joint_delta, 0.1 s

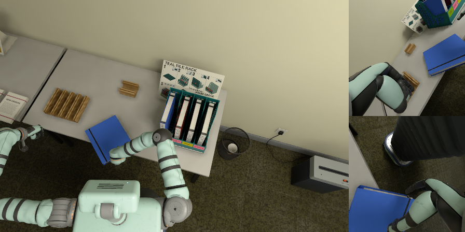R joints 105 11 -109 100 -120 50 103, 374 107 154, 73 22 -65, -68 11 -72, 71, tips 13 -3 105, 18 81 105, 3 81 106. L joints -4 91 11 96 128 -70 -10, 420 486 312, 0 0 -100, -86 51 0, 0, tips 18 -37 67, 15 -40 105, 6 -37 62. Torso joints 300. Base. Camera -25 -162 1523, 43 -4 -90, 1 -100 5

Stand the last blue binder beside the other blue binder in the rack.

R462454451461430477508499t500501500i500500501m500500500 L500501501500501499500500t500500501i500500500m500500500 B500500500
